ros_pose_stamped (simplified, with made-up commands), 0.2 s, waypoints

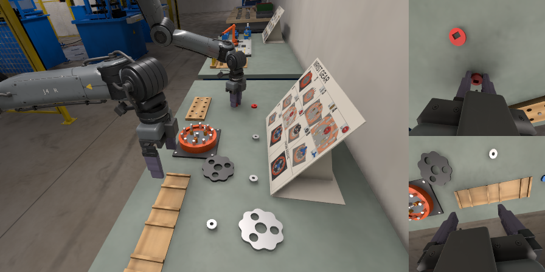R 270 -255 157, 0 0 -100, 0 -100 0, 94. L 416 315 15, 0 0 -100, -60 -80 0, 27. Base. Camera 465 -614 506, -19 78 -59, 98 18 -7
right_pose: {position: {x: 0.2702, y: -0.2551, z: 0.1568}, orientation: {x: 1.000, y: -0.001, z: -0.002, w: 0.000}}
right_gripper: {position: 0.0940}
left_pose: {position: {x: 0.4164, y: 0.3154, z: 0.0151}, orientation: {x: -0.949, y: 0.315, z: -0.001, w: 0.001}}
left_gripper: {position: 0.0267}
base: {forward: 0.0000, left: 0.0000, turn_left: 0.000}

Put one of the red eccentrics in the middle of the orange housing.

right_pose: {position: {x: 0.2707, y: -0.2556, z: 0.1571}, orientation: {x: 1.000, y: -0.001, z: -0.001, w: 0.000}}
left_pose: {position: {x: 0.4097, y: 0.2983, z: 0.0331}, orientation: {x: -0.948, y: 0.319, z: 0.001, w: -0.003}}
left_gripper: {position: 0.0003}
base: {forward: -0.0001, left: 0.0000, turn_left: -0.001}
